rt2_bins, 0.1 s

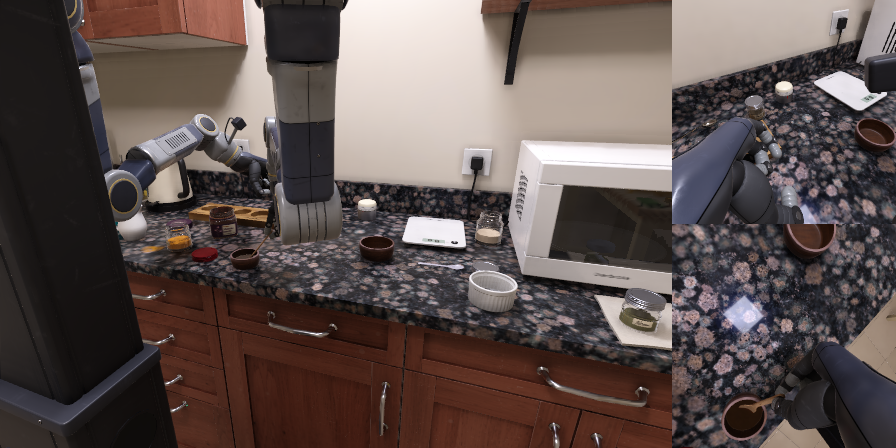R 381 31 94, -14 62 -77, 13 -76 -63, 0, tips 15 40 124, 16 55 125, 6 45 63, -10 42 56, -22 41 51. L 500 79 151, -11 -54 -83, -98 21 0, 22, tips 17 -21 106, 17 -72 108, 6 -44 74, -10 -41 66, -22 -39 59. Base. Camera -315 -395 409, 88 33 -35, 35 -94 -1

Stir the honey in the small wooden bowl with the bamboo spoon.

0 127 131 128 128 128 128 254 128 128 128 128 128 128 128 128 128 128 129 128 128 129 128 128 128 128 128 128 128 196 128 128 128 128 128 128 128 128 128 128 128 128 128 128 128 128 128 128
